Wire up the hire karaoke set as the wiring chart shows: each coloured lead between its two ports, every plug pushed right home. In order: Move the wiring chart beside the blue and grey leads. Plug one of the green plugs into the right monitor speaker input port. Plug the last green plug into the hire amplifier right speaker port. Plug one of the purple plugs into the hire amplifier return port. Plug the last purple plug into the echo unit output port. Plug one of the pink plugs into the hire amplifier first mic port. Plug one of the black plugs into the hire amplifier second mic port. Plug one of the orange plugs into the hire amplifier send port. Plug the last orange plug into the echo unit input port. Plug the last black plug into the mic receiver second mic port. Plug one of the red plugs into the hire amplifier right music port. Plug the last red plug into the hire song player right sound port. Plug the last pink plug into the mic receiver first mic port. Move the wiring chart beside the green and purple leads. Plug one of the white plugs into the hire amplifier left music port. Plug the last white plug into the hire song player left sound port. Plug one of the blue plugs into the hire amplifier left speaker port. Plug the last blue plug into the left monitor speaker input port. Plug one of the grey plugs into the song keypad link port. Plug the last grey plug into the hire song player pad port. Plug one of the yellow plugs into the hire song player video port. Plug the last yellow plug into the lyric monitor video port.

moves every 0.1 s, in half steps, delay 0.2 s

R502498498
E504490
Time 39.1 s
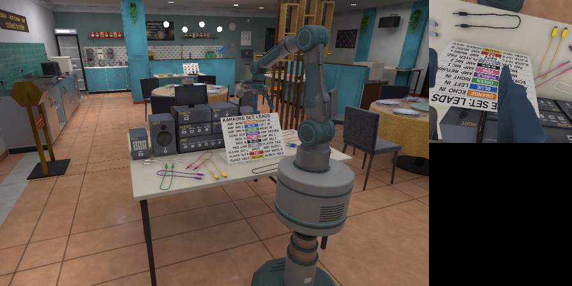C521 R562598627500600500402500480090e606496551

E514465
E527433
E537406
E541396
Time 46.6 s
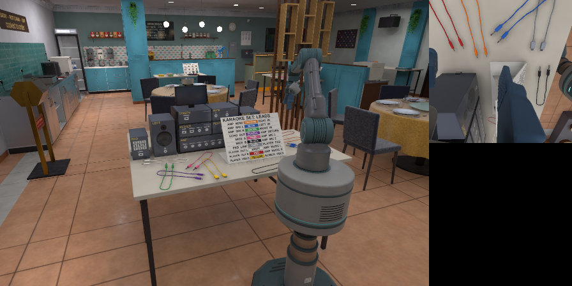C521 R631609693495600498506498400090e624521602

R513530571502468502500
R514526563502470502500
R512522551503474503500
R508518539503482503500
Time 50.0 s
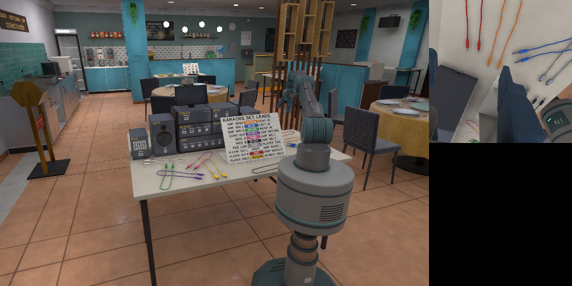C521 R636621718492600496545500411090e629556626

hold
R498492495
R498482495e499500506
R498468495e499484506
R497454496e499476506
R498446495e498476508
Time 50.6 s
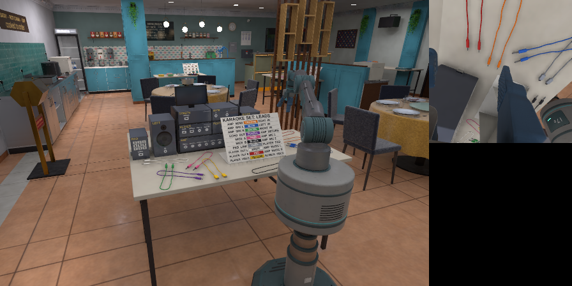C521 R636619718492600496545500411090e629556626

R498450495e499478506
R498458495e499478506
R497464496e499478506
R497460496e499476506
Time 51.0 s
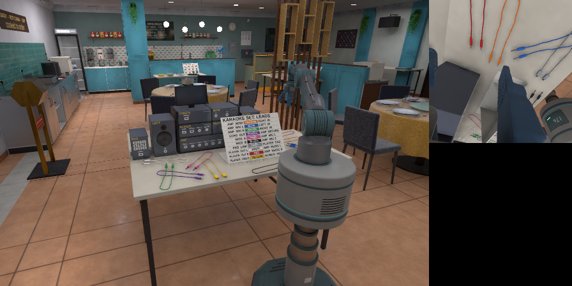C521 R636609718492600496545500411090e629547626

R498456495e499474506
R498456495e499474506
R498458495e499474506
R498458495e499474506
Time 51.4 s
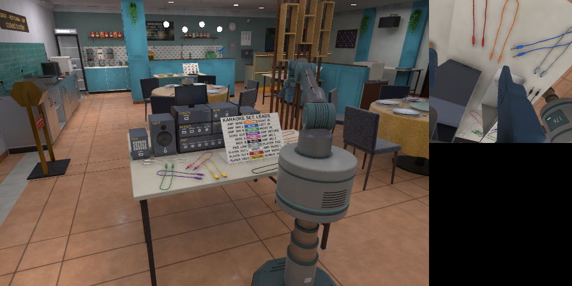C521 R636600718492600496545500411090e629539626

R498458495e499474506
R498456495e499474506
R498456495e499474506
R498462495e499474506
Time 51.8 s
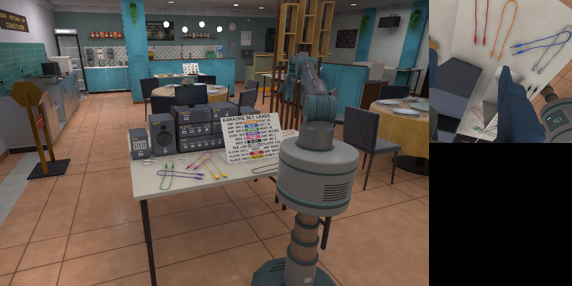C521 R636592718492600496545500411090e629531626

R498474495e499476506
hold
hold
hold
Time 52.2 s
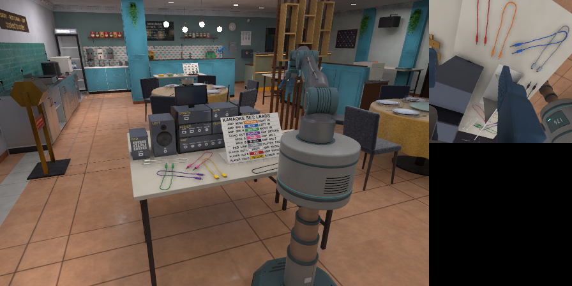C521 R636586718492600496545500411090e629522626

hold
hold
R480500481497500496460
R461504467492502494460
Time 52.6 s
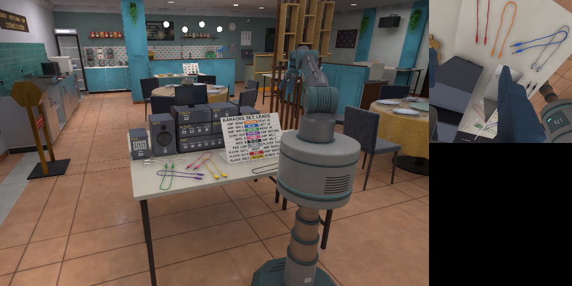C521 R636586718492600496545500411090e629522626

R438506455487504491460
R428510446483504489470
R424510445481504489500
R425508444481506489500
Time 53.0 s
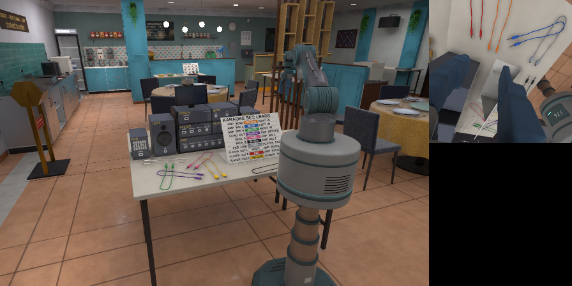C521 R627588712496599489543492410036e624516624

R423510446483506490500
R425514448483504490500
R425512447481504489500
R425510446481504489500
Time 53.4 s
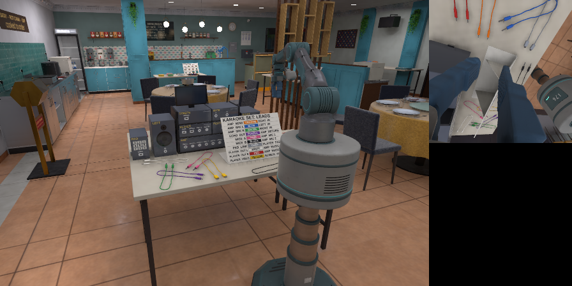C521 R612591701504597477538477410035e614512622

R423508446483506488500
R423508446483506489500
R423510450482504491500
R425514451484504492500
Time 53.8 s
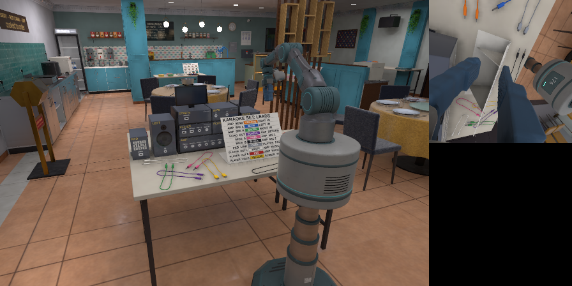C521 R596593691511593464532463413035e604512622

R424518453488504493500
R424520453491502496500
R424524458494502498500
R426524463
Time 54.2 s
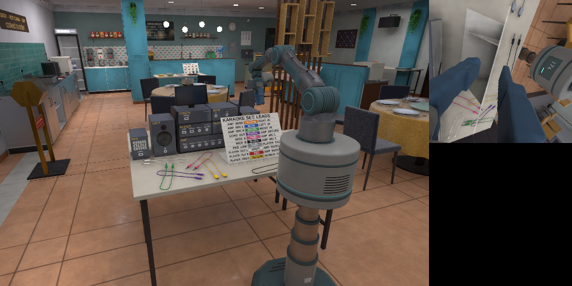C521 R579597681516588454527452417035e594515621

R432522470499500502500
R441520474
R455516479
R470512484
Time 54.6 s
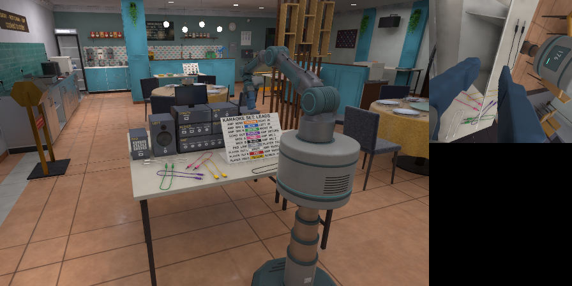C521 R564602674516587453527450417035e586517620

R486504491
R498500495
hold
hold
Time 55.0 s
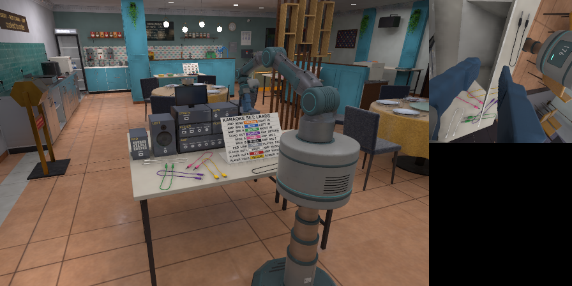C521 R558605672516587453527450417035e582518619

hold
hold
R506496500
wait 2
R503498497
hold
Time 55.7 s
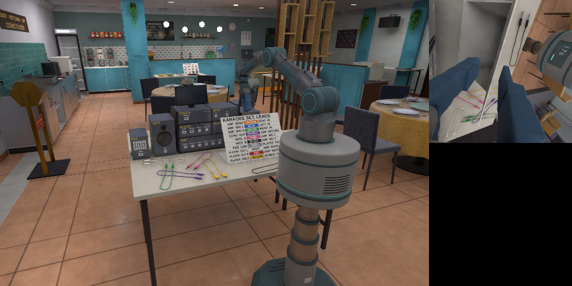C521 R559605672515587453527450417035e582518619

hold
E499509
E497532
E494566
E491599
E489625
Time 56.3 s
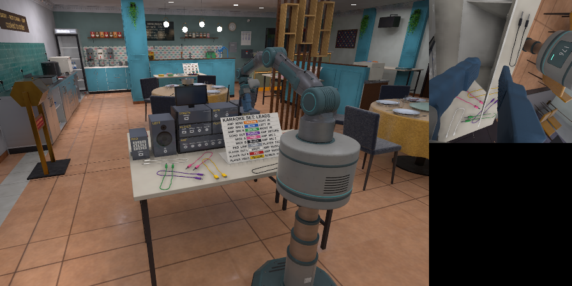C521 R559605672515587453527450417035e582518619

E488638
E488636
E489618
E492588
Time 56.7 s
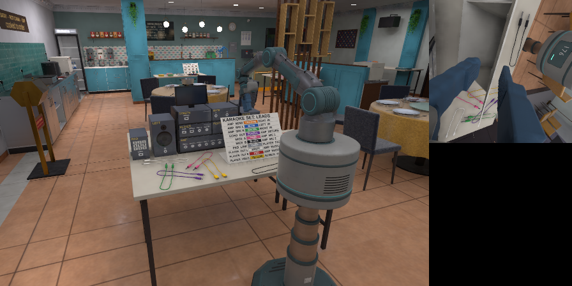C521 R559605672515587453527450417035e582518619

hold
hold
hold
hold
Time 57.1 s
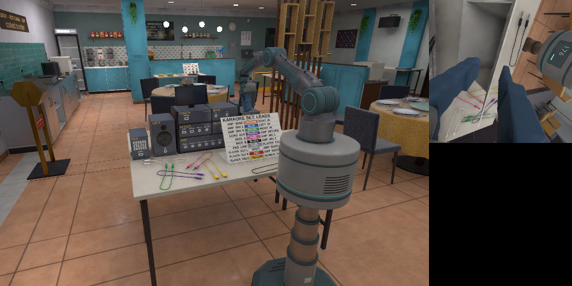C521 R559605672515587453527450417035e582518619

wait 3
R504508493500500500490
R506518487
R508528484
R508534482
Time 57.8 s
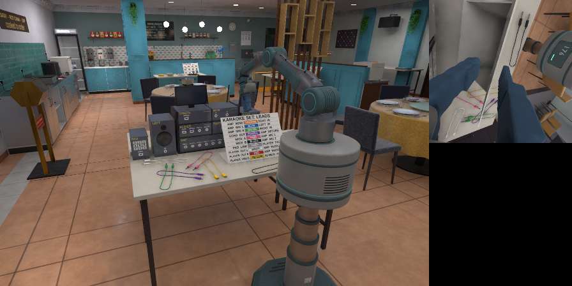C521 R559606672515587453527450418035e582518619

R508538482
R508536482
R508532482
R508528482
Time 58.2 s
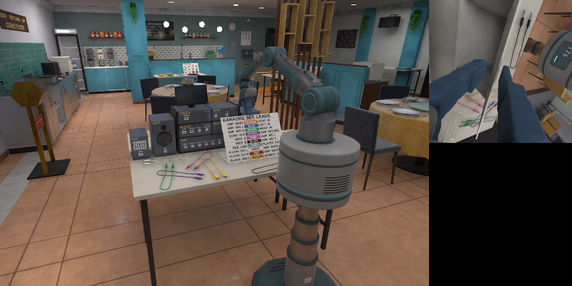C521 R560613669516587452527450418025e582517619

R505520485
R501512490
hold
hold
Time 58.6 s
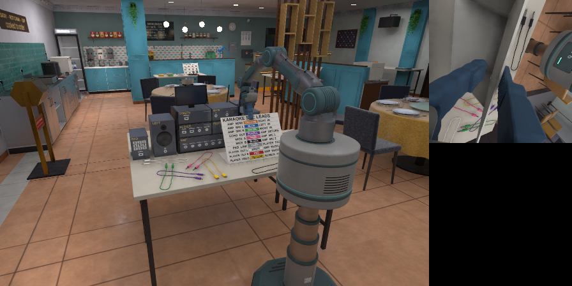C521 R561620666516587452527450418025e582517619

R503496497
hold
R503498497500500500475
hold
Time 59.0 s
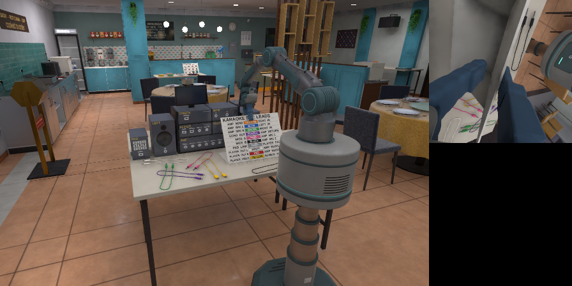C521 R561620665516587453527450418025e582517618

hold
R501496498
hold
hold
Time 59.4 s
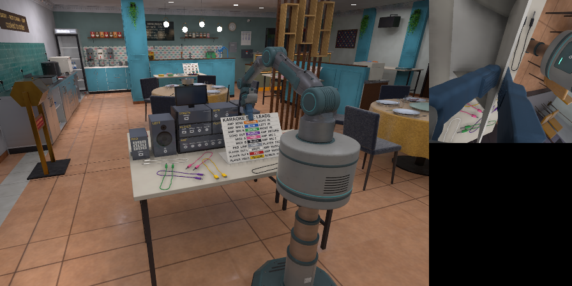C521 R561621665516587453527450418002e582517618

hold
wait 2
R503492497
R503488497
R503486497
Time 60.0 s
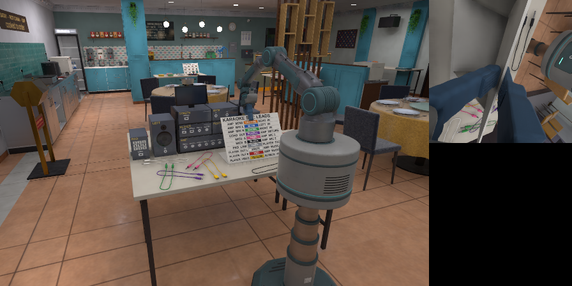C521 R561621665516587453527450417002e582517618

R503488497
R503490499
hold
hold
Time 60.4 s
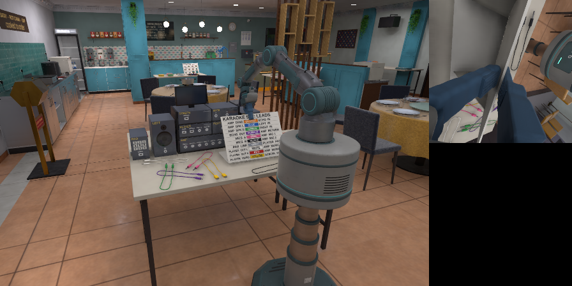C521 R561619665515587453527450417002e582516618

R501496496
R502494494
R508482490
R515470486
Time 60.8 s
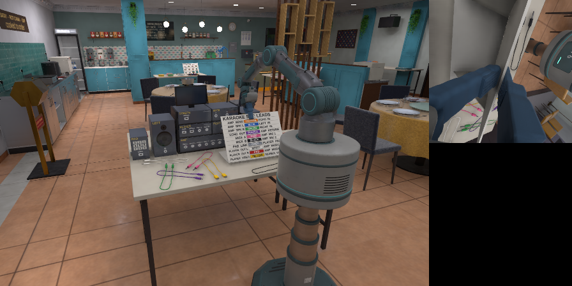C521 R561618665516587453527450417002e582516618

R526458479
R535456478498502499500
R546462481498506499500
R555474486498508499500
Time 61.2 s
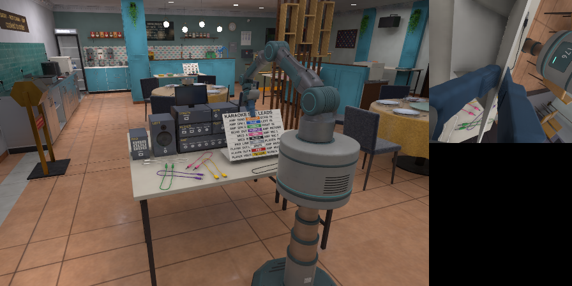C521 R565613662515587453527451417002e584510615

R562486488498508499500
R568492486498508499500
R570492486500510500500
R569492487500510500500
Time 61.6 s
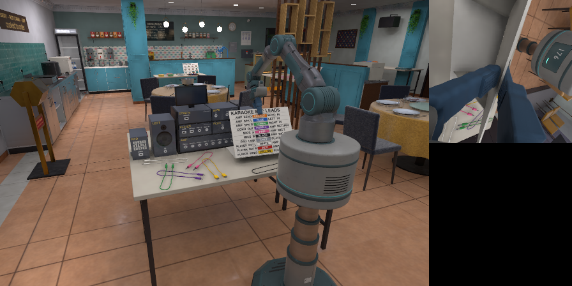C521 R576609659513587452522450416002e591503613

R567492485499510498500
R565494485498510498500
R562492486498510500500
R562490484498510500500
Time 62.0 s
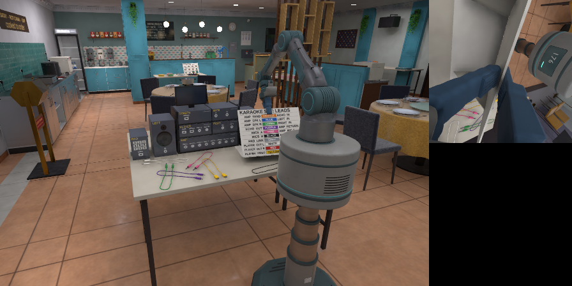C521 R591608657509587451515450415002e599498611

R565492486500510500500
R567492485500512498500
R568492490498514498500
R567494494498516500500
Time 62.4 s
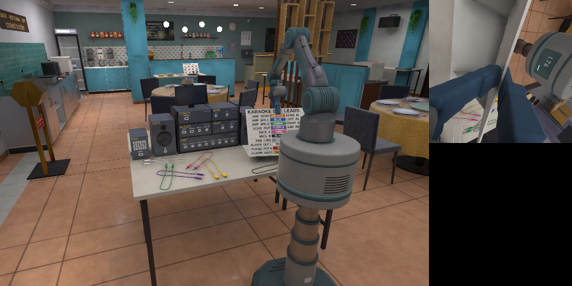C521 R604607654505587451509451413002e607494610

R566494500500518500500
R568496500500522500500
R566496502498524498500
R564500505498526498500
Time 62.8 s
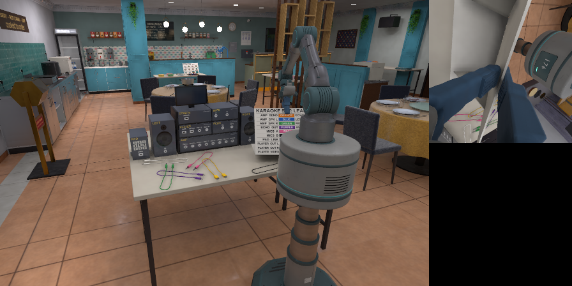C521 R618607654498587450497450413002e617493609

R563498506500526498500
R561496505500526500500
R560494506500526500500
R558494510500526498500
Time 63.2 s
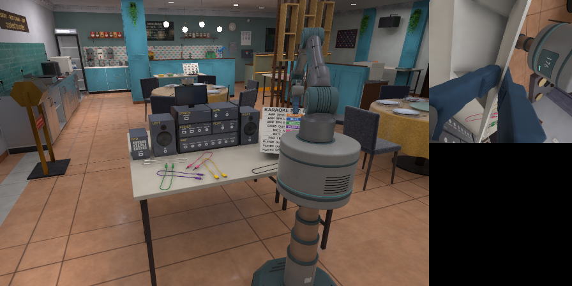C521 R632607655489587451481450416002e627495610

R559494509499526498500
R561496506500526500500
R564496504500526500500
R563494506499526498500
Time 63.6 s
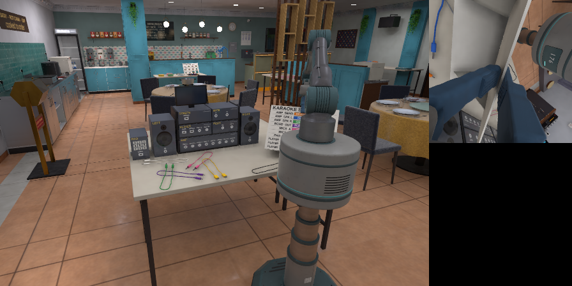C521 R645607657480587454464450421002e636497610

R562494510499528498500
R560496510500526500500
R564498509500526500500
R566498511500526500500
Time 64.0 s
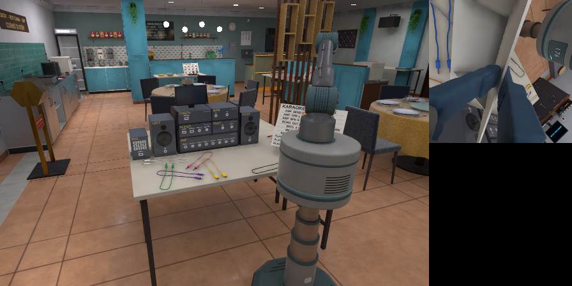C521 R659607659471587459449450430002e646501610

R563498513500526500500
R560496515500526500500
R558496518500526500500
R559498518500526500500
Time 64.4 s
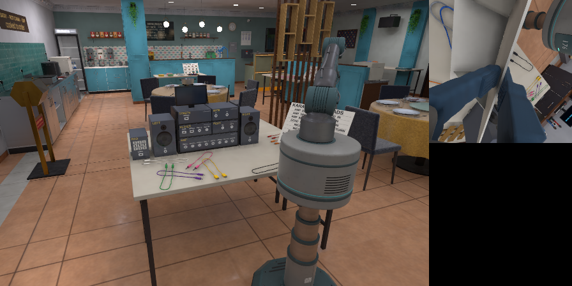C521 R673607663463586466437450441002e656506610

R560498518501526498500
R560498516501526498500
R558498517500524500500
R557500517500524500500
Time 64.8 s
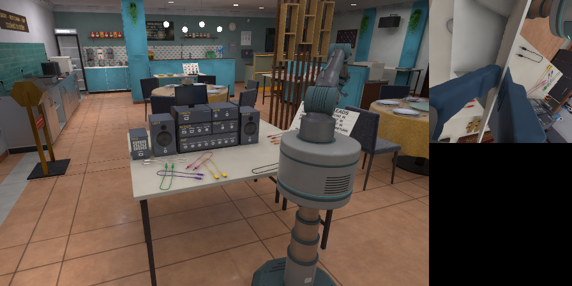C521 R686607667458587474426450454002e664514610

R557506517500524500500
R550512515500522500500
R539518510500516500500
R528522506500510500500
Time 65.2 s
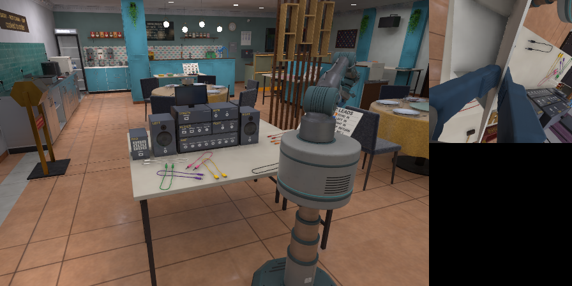C521 R698608671454587481419450469002e672524610

R515522501
R505520497
hold
hold
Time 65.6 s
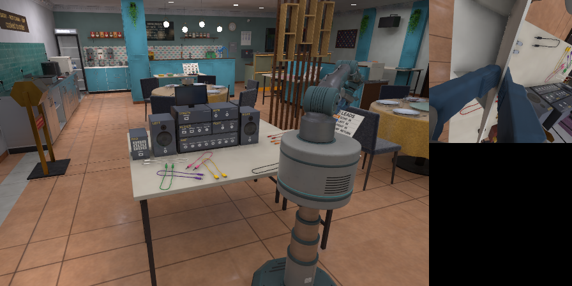C521 R704614673453587484417450474002e677535610

R497496495
hold
hold
R497494497
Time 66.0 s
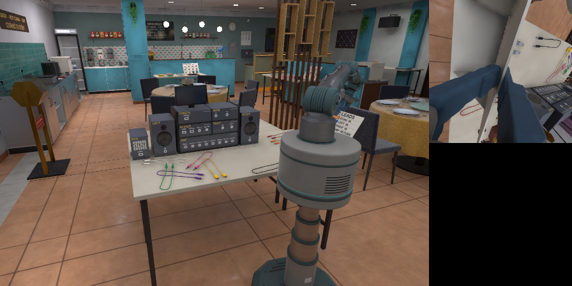C521 R704615673453587484417450474002e677536610

R495496496
R495498496
R496502494
R494506494
R492510493
